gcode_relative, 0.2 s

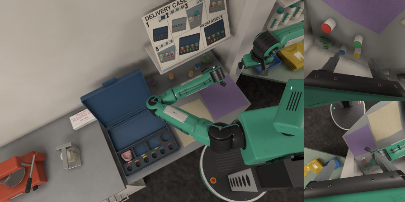R 344 46 420, 0 0 -100, 0 100 0, 110. L 529 205 113, 50 19 -84, -53 84 -13, 80. Base. Camera -110 453 1365, 39 7 -92, -15 -98 -14

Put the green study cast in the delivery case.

T2 G91 G1 X21.0 Y-20.3 Z-2.9 A1.3 B-2.5 C-1.8 S79.7
